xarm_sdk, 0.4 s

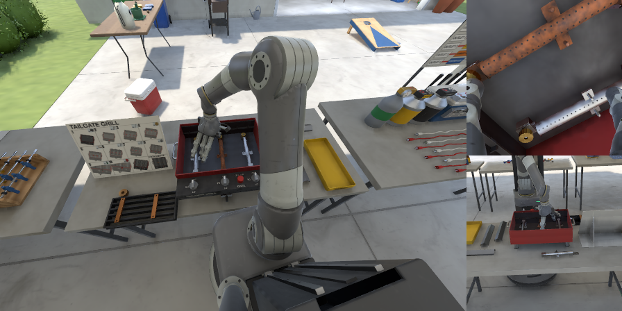R 552 118 122, -9 11 -99, -77 63 14, 152, tips 0 -90 177, 30 125 157, 0 91 178, -30 124 157. Base. Head -15 55. Camera 10 139 774, 55 -15 -82, -26 -97 0
arm.set_servo_cartesian([552.3, 117.7, 121.9, 171.7, 1.5, -129.4])
arm.set_gripper_position(850)
arm.move_thumb(0.0, -89.7, 177.1)
arm.move_index(30.3, 124.9, 156.9)
arm.move_middle(0.0, 90.9, 177.7)
arm.move_ring(-30.3, 124.4, 157.0)
base.move(0.0, 0.0, 0.0)
head.move(-15.0, 55.0)

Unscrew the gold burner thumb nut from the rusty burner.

arm.set_servo_cartesian([549.1, 106.9, 113.2, 168.3, 0.0, -132.6])
arm.set_gripper_position(773)
arm.move_thumb(0.0, -79.7, 180.6)
arm.move_index(30.3, 124.1, 156.7)
arm.move_middle(0.0, 90.2, 177.6)
arm.move_ring(-30.3, 123.9, 157.7)
head.move(-15.2, 55.0)
